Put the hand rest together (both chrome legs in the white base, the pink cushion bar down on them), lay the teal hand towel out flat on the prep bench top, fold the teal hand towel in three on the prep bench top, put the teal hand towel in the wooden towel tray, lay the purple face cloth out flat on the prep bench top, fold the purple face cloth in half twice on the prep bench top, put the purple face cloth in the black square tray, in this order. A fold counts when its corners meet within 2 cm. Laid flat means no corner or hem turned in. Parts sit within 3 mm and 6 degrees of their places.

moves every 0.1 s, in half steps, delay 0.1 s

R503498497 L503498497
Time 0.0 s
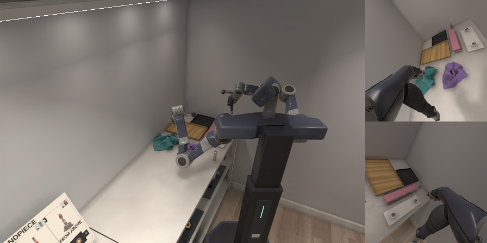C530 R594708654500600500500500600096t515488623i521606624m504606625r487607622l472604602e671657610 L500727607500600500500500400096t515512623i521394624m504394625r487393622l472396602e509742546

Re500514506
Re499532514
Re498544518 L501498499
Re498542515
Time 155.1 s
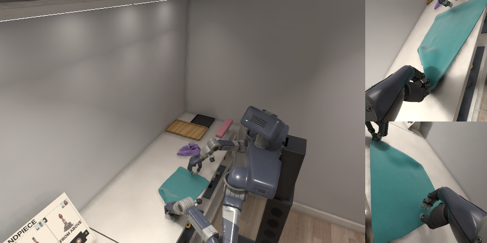C530 R525782564500600500400500491013t515533624i524561626m507561625r490540565l479539558e613758606 L493789479490599495547500412000t515455623i524444625m505455621r490457556l478458551e546743390

R449504548501516501500
R447506548500516503500
R448510544500516503500
R463522534501512501500e482498500
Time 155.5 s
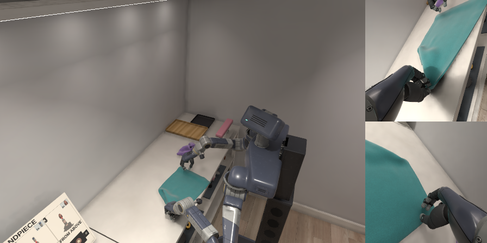C530 R513783575500600500400500502014t515532624i524561625m507561625r490540566l478539559e606756607 L493789479490599495547500412000t515455623i524444625m505455621r490457556l478458551e546743390

R478534523501508501500
R489530512
R497522503
hold
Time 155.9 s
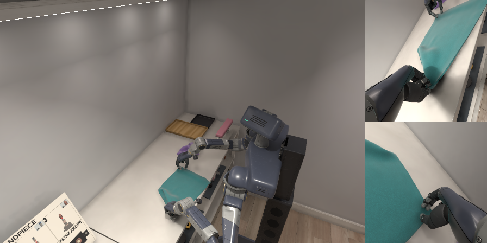C530 R506789580500600500400500508014t515532624i524561625m507561625r490540566l478539559e604757606 L493789479490599495547500412000t515455623i524444625m505455621r490457556l478458551e546743390

hold
Rm500502501
Rt500501500i500501501
R501506501
R499506501
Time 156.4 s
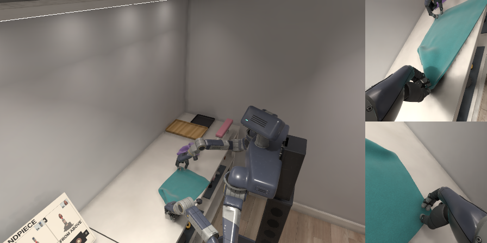C530 R506790581499600500400499509014t515532624i523560625m506560625r490540566l478539559e604757606 L493789479490599495547501412000t515455623i524444625m505455621r490457556l478458551e546743390

R493506504500498500500i501502500m500503501
R484506503500494500500
R476506503500492500500t500502500
R472504501500492500500i500502501m500503502
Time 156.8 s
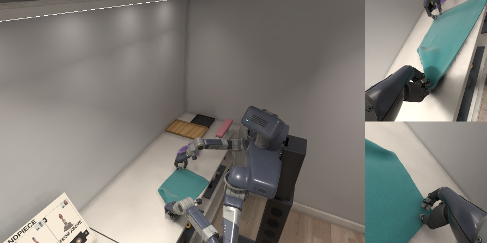C530 R503790581499600500400499506014t515531624i524561625m506561625r490540566l478539559e602756606 L493789479490599495547501412000t515455623i524444625m505455621r490457556l478458551e546743390

R469504501500492500500i500502501
R469506501500490500500
R470506500500490500500
R469506498500490500500m500503501
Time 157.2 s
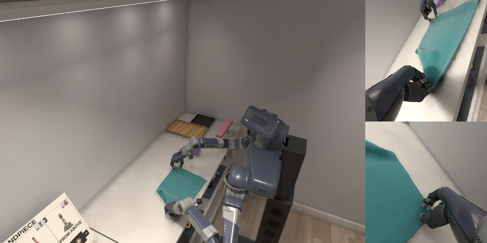C530 R496790581500600500400500499014t515532625i524561626m506561625r490540566l478539559e596754607 L493789479490599495547501412000t515455623i524444625m505455621r490457556l478458551e546743390

R468506497500490500500
R470506497500492500500e472484501
R475506499500492500500
R483506499
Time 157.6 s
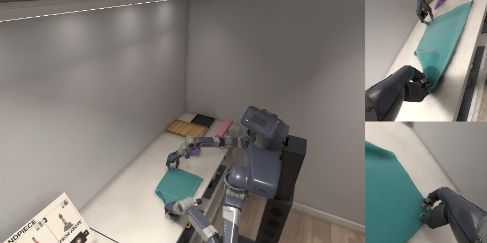C530 R489790581500600500400500492014t515532625i524561626m506561625r490540566l478539559e590750607 L493789479490599495547501412000t515455623i524444625m505455621r490457556l478458551e546743390

R490506501500496500500i500502500
hold
Rm500504501
Rt500501499
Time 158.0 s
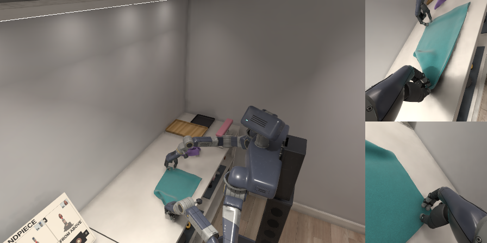C530 R487790581500600500401500490014t515533625i524562625m506562625r490540566l478539559e587749607 L493789479490599495547501412000t515455623i524444625m505455621r490457556l478458551e546743390

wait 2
R501498499m500503502
R500488497t500504499i500498499m500499500r500500499
R496470490t501510497i499494498m500495498r500500497l501500498
R496454477t502516495i499491497m500492496
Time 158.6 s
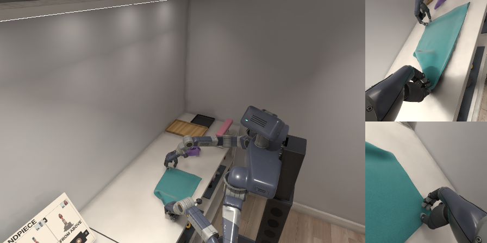C530 R487788581500600500401500490012t515535623i524561625m506562625r490540566l478539559e587748607 L493789479490599495547500412000t515455623i524444625m505455621r490457556l478458551e546743390

R491454454501498501500m500493497r500500497l501500497
R485466433500496500500t499490503i501504502m500504502r500500502l500500502
R482476427500494500500m500506503l500500502e454482485
R484480428500494500500
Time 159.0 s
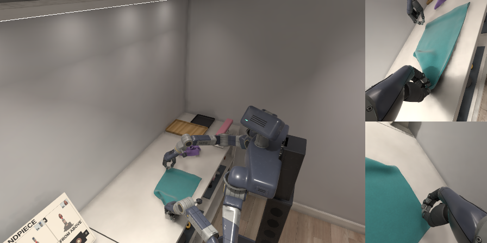C530 R484780569500600500401500488002t516540622i523558624m506558624r491540564l479539558e580745606 L493789479490599495547500412000t515455623i524444625m505455621r490457556l478458551e546743390

R484482426500494500500
R483482424500494500500i500501500
R483484421e453484472
R484484423499496501500
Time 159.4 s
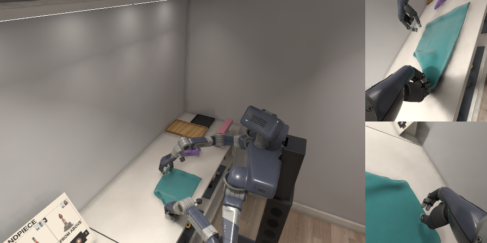C530 R479776553500600501401500484014t515532624i524561625m506561625r490540566l479539559e570742601 L493789479490599495547500412000t515455623i524444625m505455621r490457556l478458551e546743390

R484488423499494501500
R484492423500494500500
R487498426501494501500
R490504426501494501500e465490461
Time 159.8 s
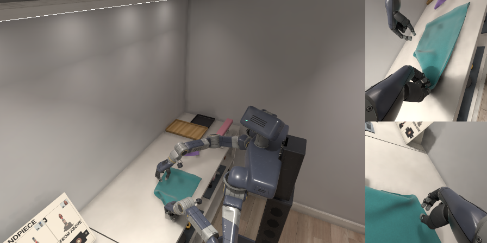C530 R475774535500600501402500480014t515532624i524561625m506561625r490540566l479539559e560739593 L493789479490599495547500412000t515455623i524444625m505455621r490457556l478458551e546743390

R491510424499496501500
R492512426499496501500
R492512432500494500500
R492510440
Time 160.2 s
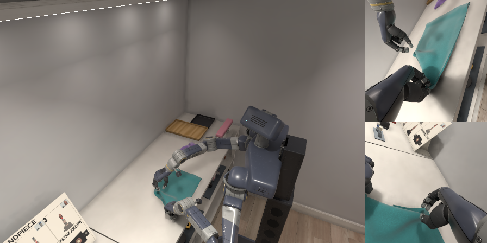C530 R473776519500600500403500476014t515532624i524561625m506561625r490540566l479539559e552738583 L493789479490599495547501412000t515455623i524444625m505455621r490457556l478458551e546743390

R492506459499498501500
R496502477499498501500e491492484
R499500490
hold
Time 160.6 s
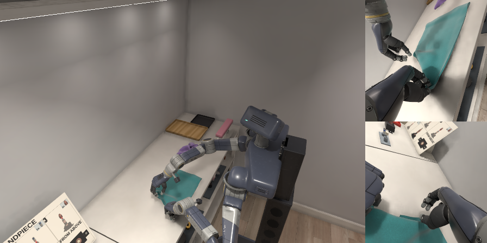C530 R471778511500600500403500474014t515532624i524561625m506561625r490540566l479539559e548737576 L493789479490599495547500412000t515455623i524444625m505455621r490457556l478458551e546743390

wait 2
Rt504502500i500505501m500501500
Rt526512497i502526501m501512504r499499505l500500501
Rt545530485i503556492m501544504r498509535l500499513
Rt545546469i502564480m499572491r494551554l492520540
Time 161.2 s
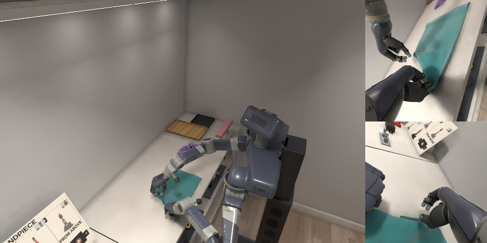C530 R471778510500600500403500474017t523535624i524569627m506564626r490540567l479539559e548737576 L493789479490599495547501412000t515455623i524444625m505455621r490457556l478458551e546743390

Rt522554458i500550475m497571478r493595532l482562538
Rt496545463i500528480r495589501l481577515
Rt487528477i500512489m499517486r498551482l487562487
Rt492509493i499501499m500503497l496527484
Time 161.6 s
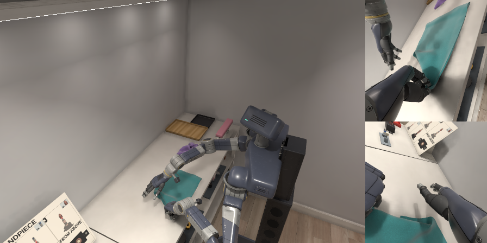C530 R471778510500600500403500474033t567592582i526637603m505645612r483624614l463593604e548737576 L493789479490599495547501412000t515455623i524444625m505455621r490457556l478458551e546743390

Rt499494505i493478518m499478513r500495503l499507494
Rt496479512i490448526m499429514r502456516l502482511
Rt485465512i493423519m501403481r505414497l511439511
Rt472457503i498432506m502426456r506415460l517423481
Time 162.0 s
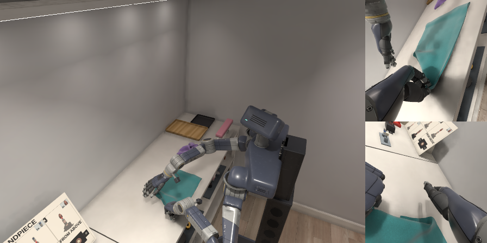C530 R471778510500600500403500474008t557595582i520618619m503619624r483624613l460616592e548737576 L493789479490599495547501412000t515455623i524444625m505455621r490457556l478458551e546743390

Rt470461494i501459497m502467454r505450447l514443460
Rt480475496i501483496m501493477l509479463
Rt490489498i500496499l503498486
Rt496496499i500498500r500500497l501500495
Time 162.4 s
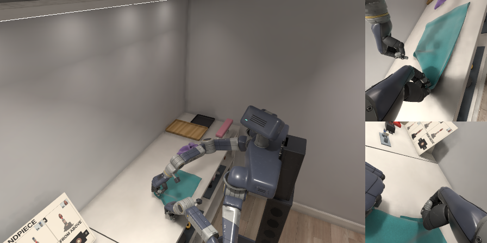C530 R471778510500600500403500474000t526548583i517550625m506544577r490540569l477539565e548737576 L493789479490599495547501412000t515455623i524444625m505455621r490457556l478458551e546743390

R503500500501498501500t498498498i500498499l501500497
R506504497500496503500i500499500
R512508495497494506500
R519512494497490508500
